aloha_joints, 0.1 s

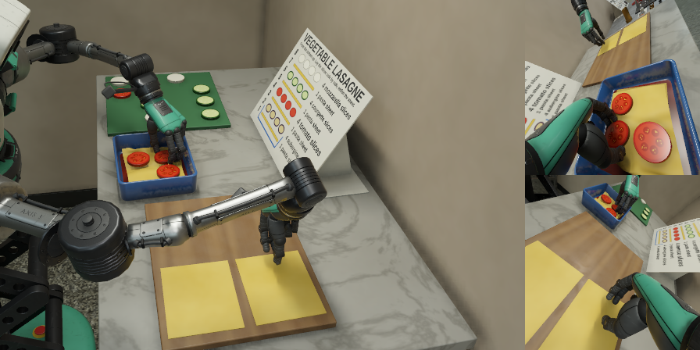R joints 103 47 -75 53 107 -96 -78, 611 -348 66, -1 -18 -98, 4 98 -18, 27, tips 15 26 124, 24 68 126, 6 68 126, -10 41 65, -21 39 59. L joints 92 59 -75 122 84 -60 5, 473 84 33, 1 0 -100, -54 84 -1, 44, tips 15 -16 124, 24 -75 125, 7 -75 125, -10 -41 61, -22 -41 55. Torso joints 159. Base. Camera 317 -1045 771, 28 77 -57, 95 -30 6
[1.602, 1.027, -1.311, 2.132, 1.461, -1.046, 0.095, 0.45, 0.015, -0.016, 0.124, 0.024, -0.075, 0.125, 0.007, -0.075, 0.125, -0.010, -0.041, 0.061, -0.022, -0.041, 0.055, 1.790, 0.819, -1.307, 0.922, 1.872, -1.680, -1.369, 0.29, 0.015, 0.026, 0.124, 0.024, 0.068, 0.126, 0.006, 0.068, 0.126, -0.010, 0.041, 0.065, -0.021, 0.039, 0.059, 0.159, 0.000, 0.000, 0.000]

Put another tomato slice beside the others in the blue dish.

[1.604, 1.031, -1.308, 2.134, 1.467, -1.049, 0.092, 0.58, 0.015, -0.011, 0.124, 0.024, -0.083, 0.125, 0.007, -0.083, 0.125, -0.010, -0.041, 0.063, -0.021, -0.039, 0.058, 1.790, 0.818, -1.307, 0.921, 1.872, -1.680, -1.370, 0.28, 0.015, 0.026, 0.124, 0.024, 0.068, 0.126, 0.006, 0.068, 0.126, -0.010, 0.041, 0.065, -0.021, 0.039, 0.059, 0.159, 0.000, 0.000, 0.000]
